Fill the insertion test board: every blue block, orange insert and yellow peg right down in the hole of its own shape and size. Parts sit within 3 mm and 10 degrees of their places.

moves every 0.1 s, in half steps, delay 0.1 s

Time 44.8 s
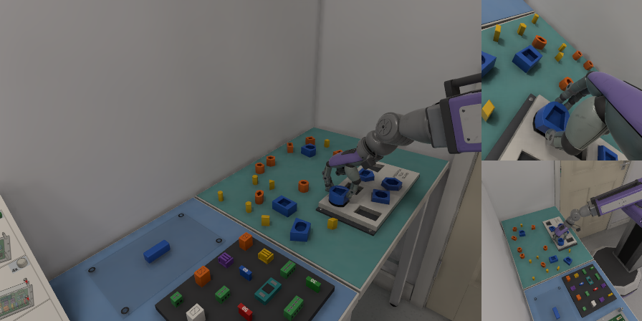C529 R559620421501600502430499572041t515518622i524574623m506574623r492529565l483531557e590559382

hold
R503502499
R504504500
R504508500
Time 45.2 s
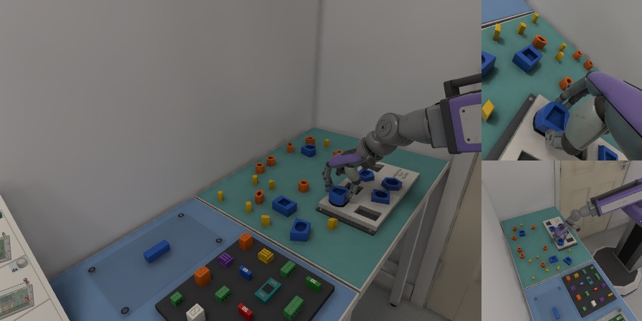C529 R559621421501600502431500572041t515518622i524574623m506574623r492529565l483531557e590560382

R504510502
R502512501
R502512501t504526493
R503512499
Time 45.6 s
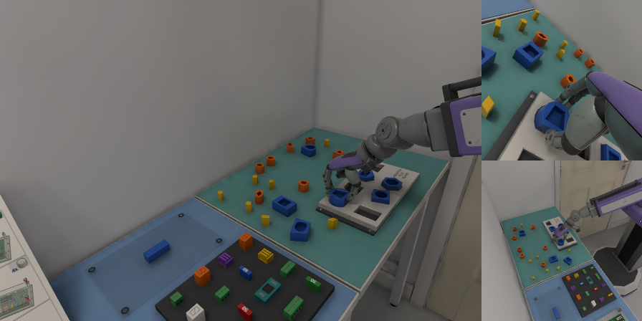C529 R560623422501600502430500572041t515518622i524574623m506574623r492529565l483531557e590562382

R503512499
R502508501t502526492i497485497
hold
hold
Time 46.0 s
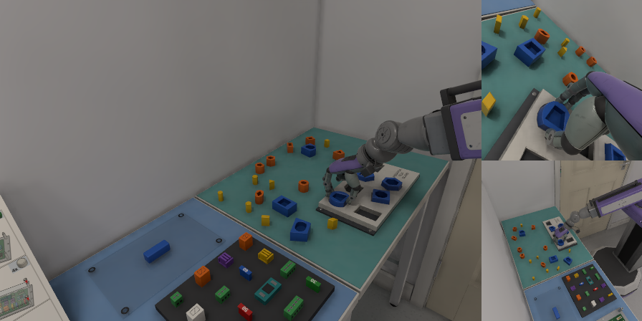C529 R560625422501600502430500572041t516518622i523574623m506573623r492529565l483531557e590564383

hold
R503500499t501513497i499492499m500494498r500500499
R503502499t500500501i501500500m500499500r500500499
Rt500499500i500501500m500501500r499500500
Rr499500500
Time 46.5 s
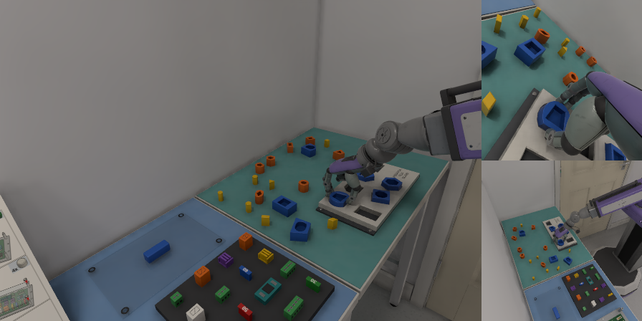C529 R560625422501600502430500572044t516516622i524576623m505575623r492529565l483531557e590564383

R503498499t500499500i499500500m500501500r500500499
R503494499t500499500i500501500r500500499
R500478500t500496500i500504500m500505500r501500500l500500501
R495464497500498500500t500494500i500508500m500509500r500500503l500500502
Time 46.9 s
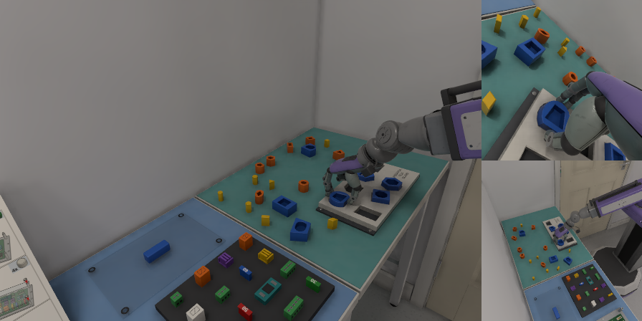C529 R560624422501600502430500572048t516515622i524578623m505577623r492529565l483531557e590563382

R472466484498490499500t499496500i500506500m501507500r499502509l499500509
R446476469497484501500l500500506
R425490454499476502500r499501506l500501509
R419496444499472502500r500501503l500501506
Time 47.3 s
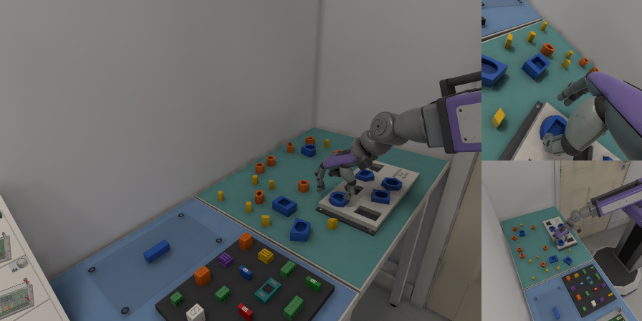C529 R551619416501600501424500565058t515511622i524584623m506584623r491530574l483531565e584558380

R419500433499468502500r500501503l500501506
R424502428497468501500r500501502l500501502
R434504427496472503500l500501502
R445504432498478504500
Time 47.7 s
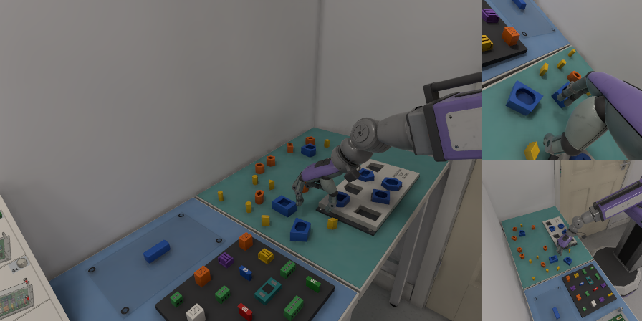C529 R537619404502600501413501549058t515511622i524584623m506584623r491531578l482532569e576558375

R459506448499484502500
R474510467499490502500
R487508485497494501500
hold
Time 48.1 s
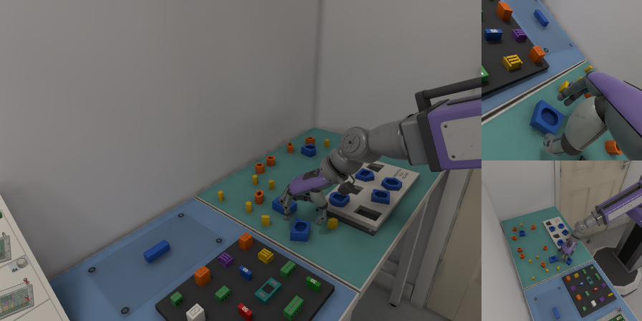C529 R529621395501600500408500540058t515511622i524584623m506584623r491532578l482532570e570560369

hold
hold
R501512503t500504500i500497500m500496500
R498524504501500503500t500505500i500495500m500495500
R499528502m500495500
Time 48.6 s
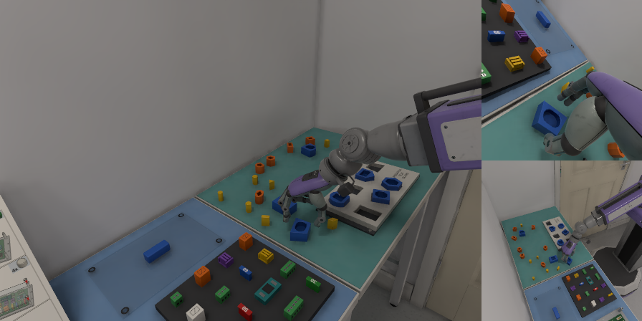C529 R529623395500600500408501540054t515513622i524582623m506582623r491532578l482532570e570562370

R501520498i500497500
R502512496
R501504498i500498500m500498499
Rt501506499i500495500m500495499r500499497l501500499
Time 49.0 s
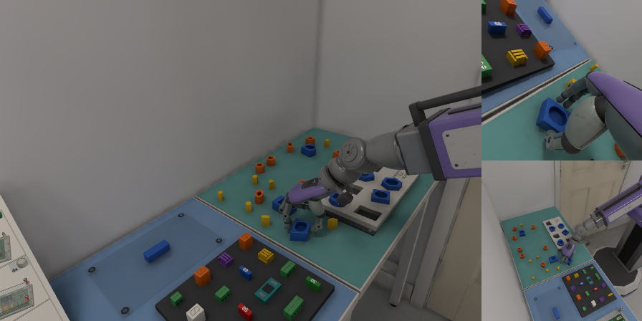C529 R529626395499600500408499540048t515516622i524579623m506578623r491532578l482532570e570565370

Rt500501500i501500500m500501500r500499500l500500501
Ri500501500m500502500
Rt500499500i500497500m500498500r500500501
Rt500504500i500494500m500495500
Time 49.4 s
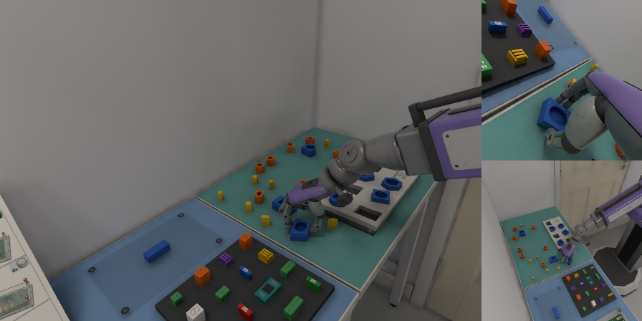C529 R529627395499600500408499540044t515518622i524577623m506578623r491531578l482532570e570565370

hold
Rt500504500i500494500m500495500r500500499
Rt500499500i500499500m500495500
Rt500505499i499497499m500498499
Rt501516496i499493499m500495498r500499497l501500498
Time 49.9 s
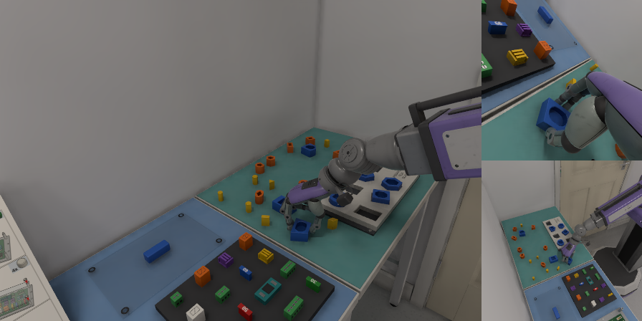C529 R529627395499600500408499540038t515519622i524572623m506571623r491531578l482532570e570565370

Rt502526493i499488498m499491497r500499496l502499496
Rt502527491i499486497m499488496r500499496
Ri498485497m499487496r500499496l502499496
Rr500499496l501499496
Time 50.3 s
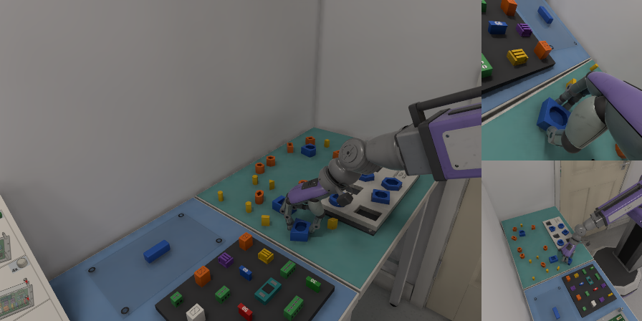C529 R529627395499600500408499540034t515522622i524571623m506572623r492530575l483531567e570565370

Ri498485497r500499496l501499496
Rr500499496l501499496
R502496501r500499496l501500497
R502488501r500499496
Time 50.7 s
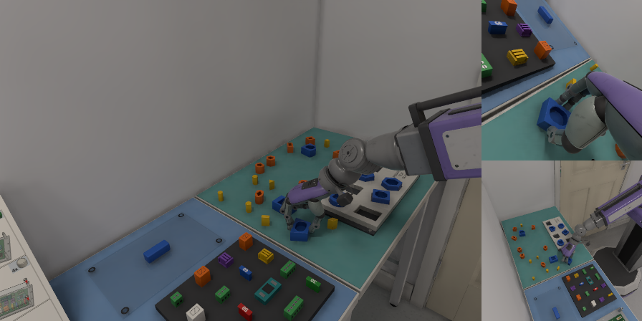C529 R529627395499600500408499540034t515522622i523571623m506572623r492529571l484530561e570565370

R502478501r500499496l500501498
R501470498
R501466498r500500496l500501499
R503474499
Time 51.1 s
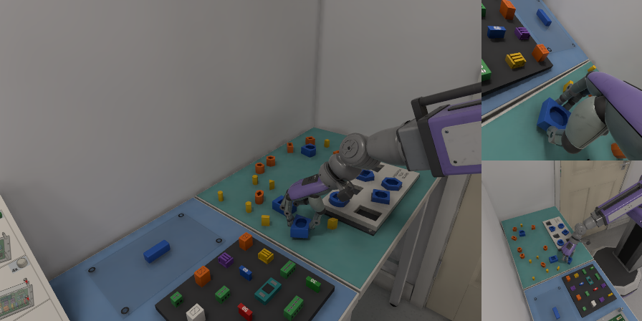C529 R529623395499600500408500540034t515522622i523571623m506572623r492528567l483530558e570562369

R502488501
hold
hold
hold
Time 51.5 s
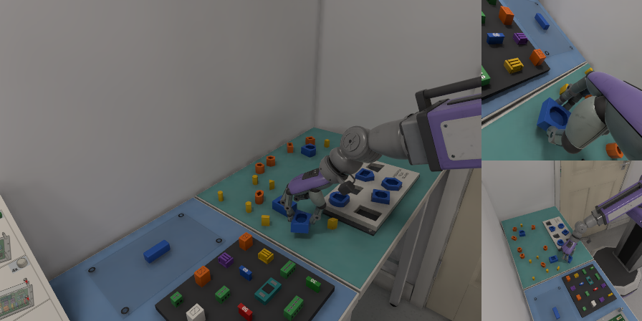C529 R529620395500600500408500540034t515522622i523571623m506572623r492528566l483531557e570559369

R504484506500510500500
R504472518500522500500
R504470545500534500500
R505478570500542500500
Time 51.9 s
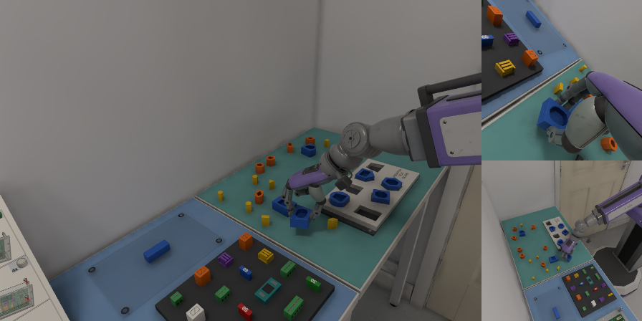C529 R529617397499600500412500548034t515522622i523571623m506572623r492528566l483531557e570557369

R521486573500552500500
R540490563502558501500
R554496554502562501500
R556500548503562499500
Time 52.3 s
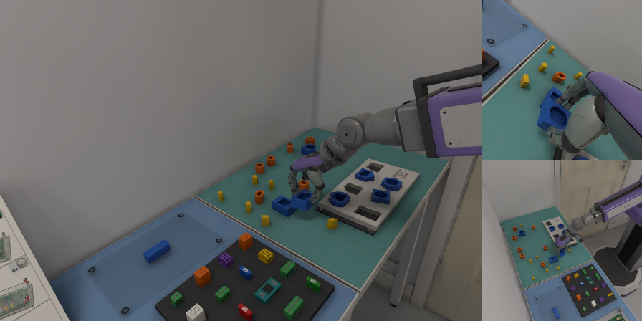C529 R536614412499600499439500579034t515522622i523571623m506572623r492528566l483531557e570555373

R558502540501564498500
R560500532501564498500
R561500526503564499500
R559498525503564499500
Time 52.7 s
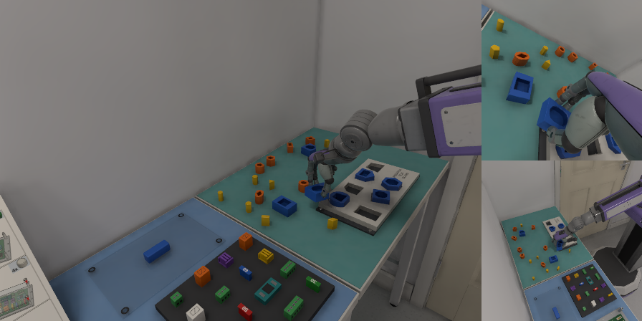C529 R547615418498600500479500598034t515522622i523571623m506572623r492528566l483531557e571555374

R555498523501562498500
R553498524501562498500
R550500525501562498500
R551500528501564498500
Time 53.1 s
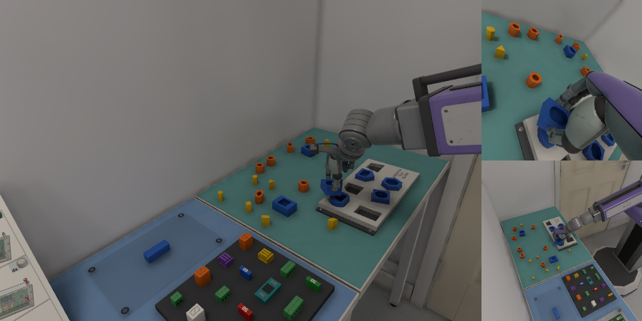C529 R558615423498600501521499598034t515522622i523571623m506572623r492528566l483531557e570555376

R549500531499562497500
R547500535499562497500
R543502535499564497500
R541500534501564498500
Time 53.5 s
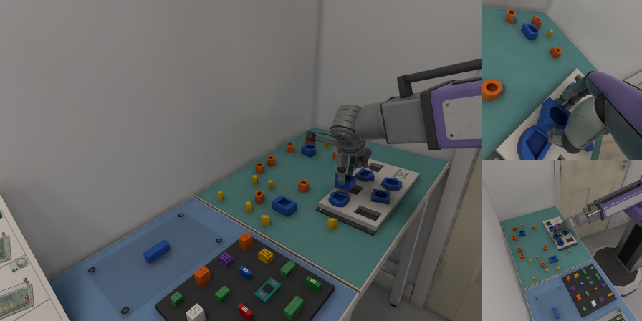C529 R567615429499600501560499580034t515522622i523571623m506572623r492528566l483531557e567556386

R542500537501564498500
R545498540499562497500
R542498541499562497500
R540498540499562497500
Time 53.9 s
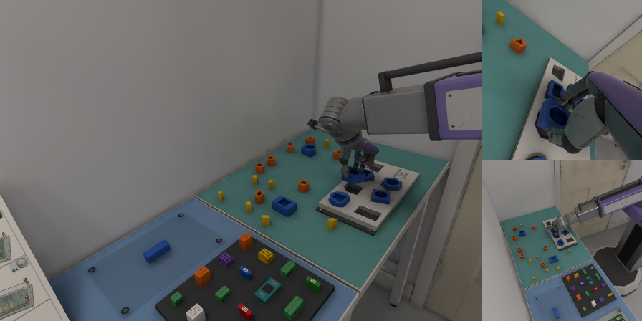C529 R575615437500600502588499547034t515522622i523571623m506572623r492528566l483531557e564557400

R540498540498562499500
R540498540500564500500
R542498541500562500500
R546500543499562497500
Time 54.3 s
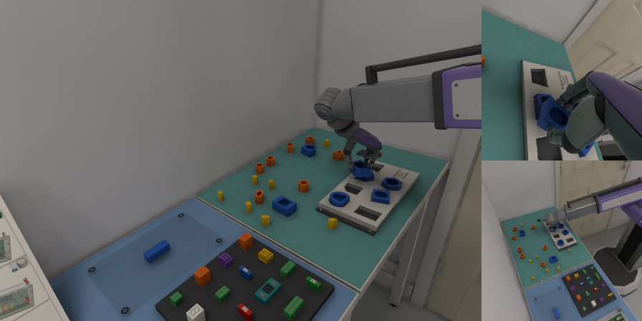C529 R581615444501600502599499511034t515522622i523571623m506572623r492528566l483531557e565557414

R551500546498562499500
R551500546500562500500
R553496546500560500500
R553496546501560498500
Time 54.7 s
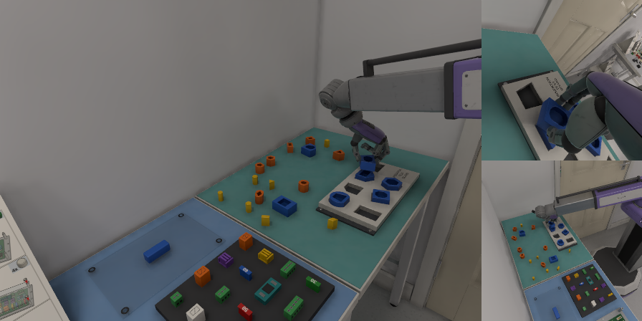C529 R592615454502600500593498463034t515522622i523571623m506572623r492528566l483531557e573558439

R549504545500556500500
R543514539500550500500
R530524526498536499500
R516528513500522500500
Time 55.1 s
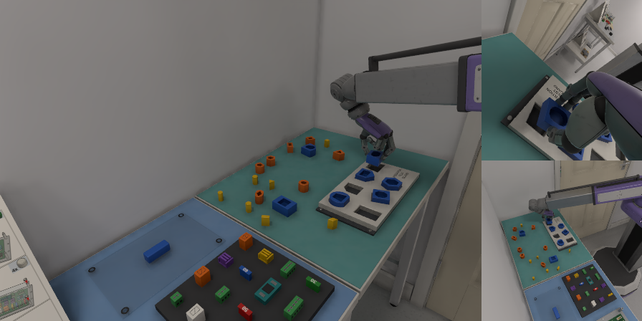C529 R600617462502600499575498433034t515522622i523571623m506572623r492528566l483531557e583561456

R505520503500510500500
hold
hold
hold
R501498498
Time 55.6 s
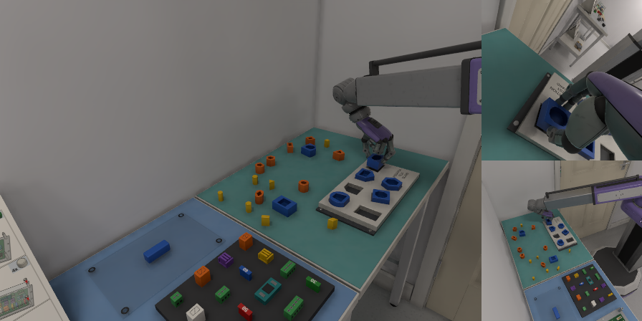C529 R601620463502600499571498430034t515522622i523571623m506572623r492528566l483531557e584564457

hold
R501500498
R501502498
R501506498
R503508499
R503510499
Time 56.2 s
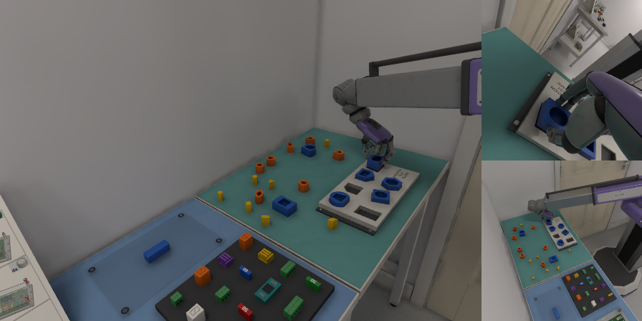C529 R601622463502600499572498430034t515522622i523571623m506572623r492528566l483531557e584565457

R501512498
R501514498
R500516500
hold
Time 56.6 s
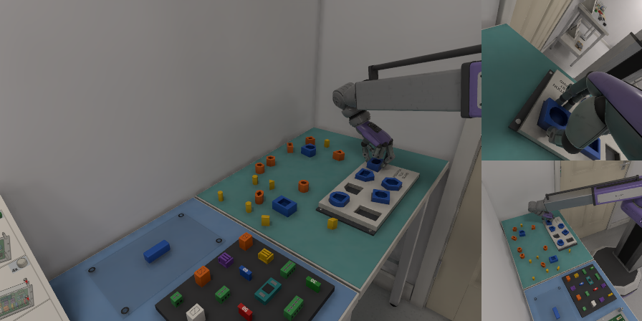C529 R601625463502600499572498430034t515522622i523571623m506572623r492528566l483531557e584568457

R501500498
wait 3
R501500498t502513497i499492499m500493498l500500499
Rt501500500i500499500m500499500r500501500l501500500
Rt500499500i500501500m500501500r500500501l500500501
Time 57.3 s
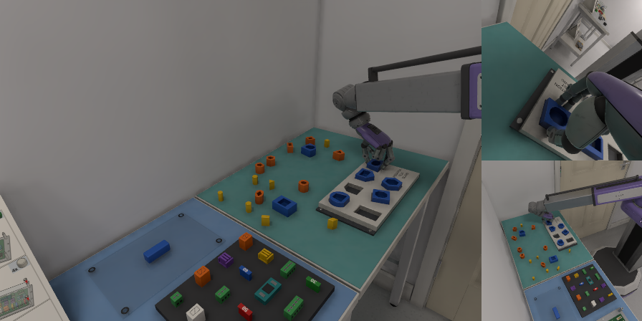C529 R601625463502600499572498430035t515521622i523571623m506572623r492528565l483531557e584568457

Rr500500501l500500501
R500498500t499500500i500501500m500501500
R500492500i500501500m500501500r500500499
R502474501501498498500t500496500i500505500m500505500r499500500
R495458502501494498500t500493500i500508500m500508500r499501504l500501504
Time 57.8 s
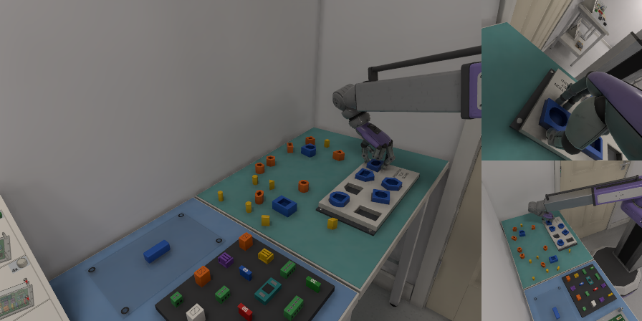C529 R601624463502600499572498430040t514519622i524574623m506574623r492528566l483531557e584568457

R462456501501482498500t501491500i500510500m500511500r500501506l499501506
R423468502503468499500m500507500r500501504l499501510
R396482502504456497500r500501503l500500506
R386494504505448498500t500499500r499502505
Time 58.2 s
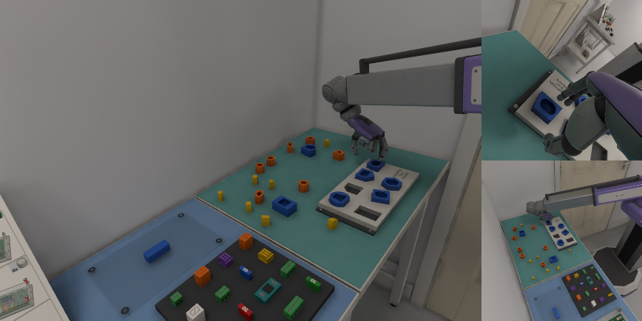C529 R588617464504600502584498445059t515510622i524584623m506585623r492530573l482532566e570561453

R386502504504444500500r500501503l500501502
R390502505506440501500r500501503l500501502
R390502505506438501500r500501502l500501502
R388500505506438501500l500500502
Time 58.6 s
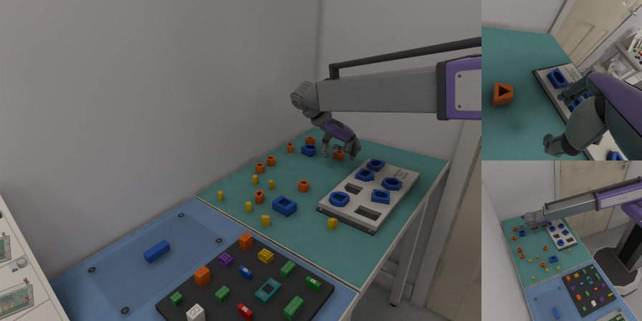C529 R569617465503600506597498478059t515510622i524584623m506585623r492531577l482532568e554561445

R388502505506438501500l500500503
R390502505507438504500l500500501
R393502505506440505500l500500501
R395500504506442505500
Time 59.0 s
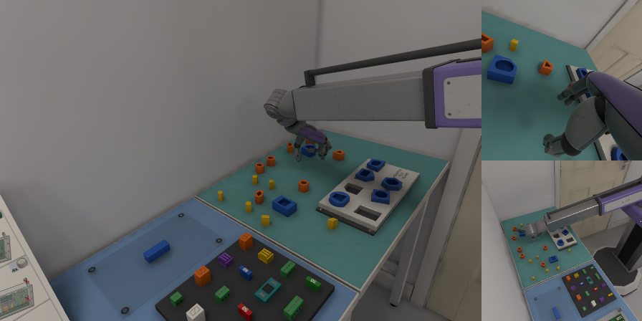C529 R544618466498600510597499525059t515510622i524584623m506585623r491532578l482532570e533562432

R397498505504448504500
R404498504504456504500
R425502503504470504500
R452506503503480504500
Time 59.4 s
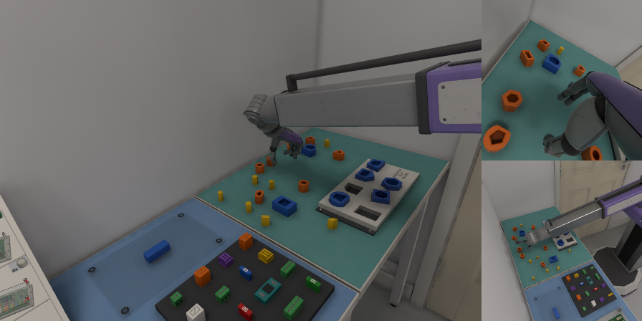C529 R526618467494599511586500552059t515510622i524584623m506585623r491532578l481532570e524562427

R477506502
hold
hold
hold
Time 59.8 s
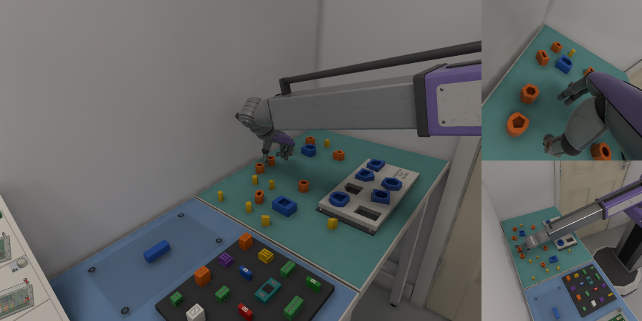C529 R522620467492599511582500557059t515510622i524584623m506585623r491532578l481532570e520563425

hold
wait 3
B500497500
B500487500
R504498500 B500472500
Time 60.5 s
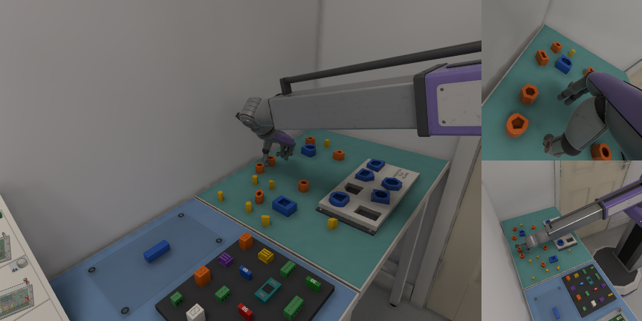C529 R522619468492599511582500557059t515510622i524584623m506585623r491532578l481532570e521563425

R507498504 B500458500
B500447500
B500440500
B499437500
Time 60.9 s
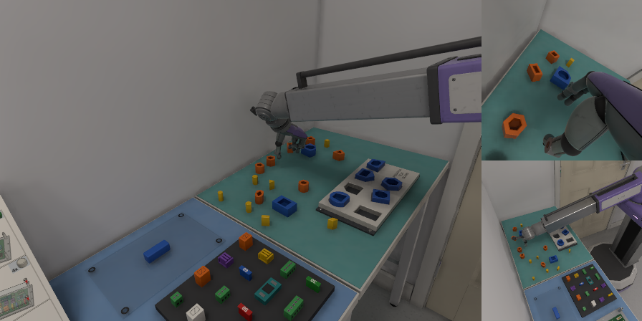C529 R535619481492599511583500557059t515510622i524584623m506585623r491532578l481532570e532563437

B499440501
B500446501
B500457500
B500469500
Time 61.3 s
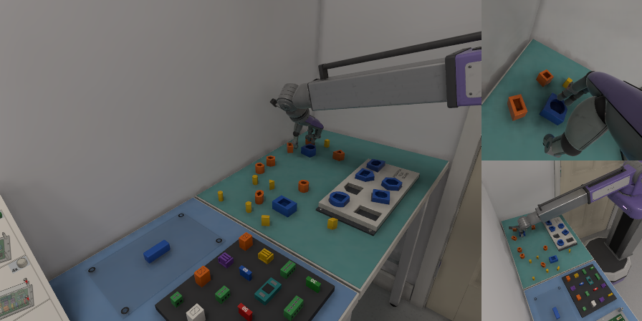C529 R553620499492599511582500557059t515510622i524584623m506585623r491532578l481532570e551563457

B500484500
hold
hold
hold
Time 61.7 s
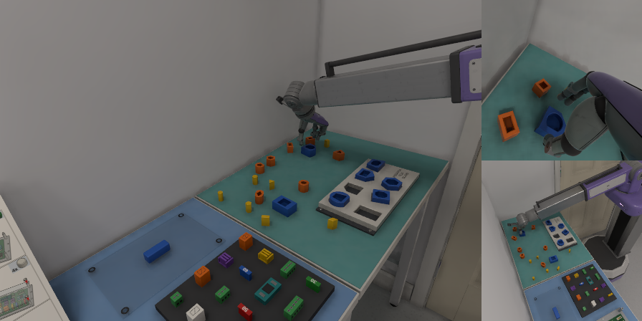C529 R556619502492599511582500557059t515510622i524584623m506585623r491532578l481532570e554563460

hold
hold
hold
R504506502t500501500i500501500m500499500
R504514504t500504500i500498500m500497500
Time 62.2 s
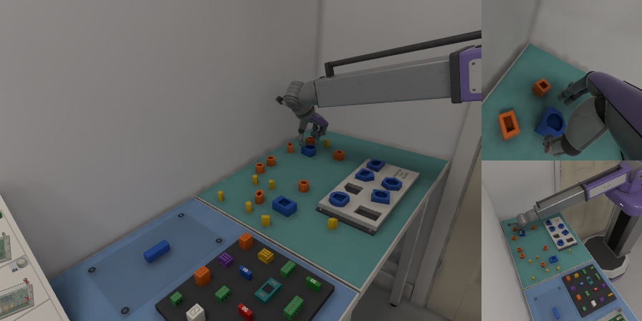C529 R556619502492599511582500557059t515510622i524585623m506585623r491532578l481532570e554564460

R504520504
R504522502
R503526499t500501500i500502500
R503526499t500508499i500498500m500495499r500499498l501500499
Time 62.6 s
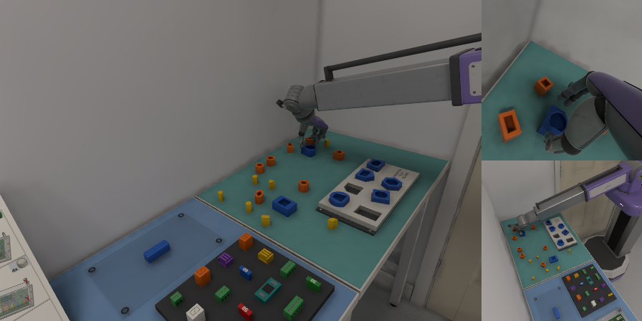C529 R556624503492599511582500557054t515514622i523583623m506582623r491532578l481532570e555568461

R503516499t499500500i500499500m501499500r500499500l501500501
Rt500502500i500500499m500498500l501500501
Rt501508499i500497500m500496499r500499497l501500498
Rt500497500i500499500m500502500r500500499l500501501
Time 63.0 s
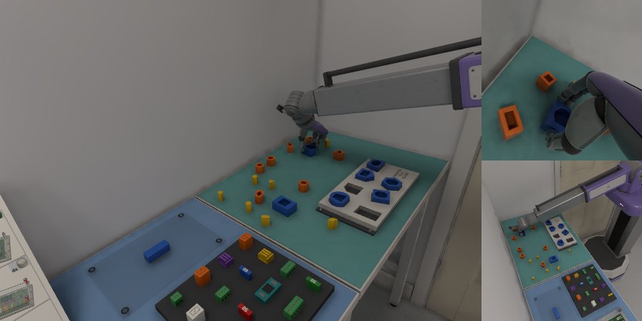C529 R556627503492599511582500557049t515517622i524582623m506579623r491531578l482532570e555570461

Rl500501501
Ri500497500m500501501r500501501
Ri500496500m500500501
hold
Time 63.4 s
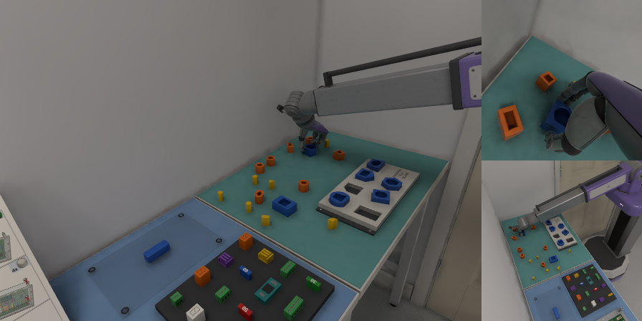C529 R556627503492599511582500557051t515514622i523580623m506581623r492531578l482532570e555570461

Ri500496500m500501500
Rt500499500i500495500
Ri500494500
Ri500494500
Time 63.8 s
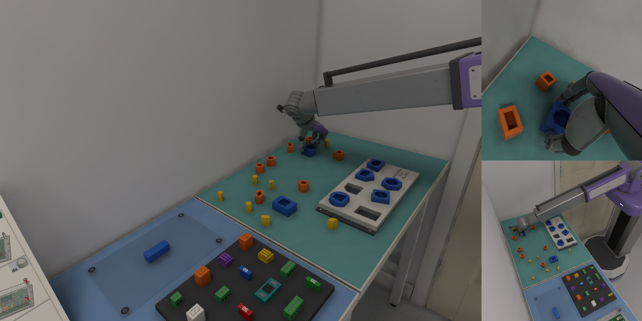C529 R556627503492599511582500557049t515513622i524574623m506581623r492532578l482533570e555570461

Ri500494500
Rt501504500i500497500m500497500
Rt501515498i499493498m500492498r500499497l501499498
Rt502525495i499488497m500487497r500499496l501499496
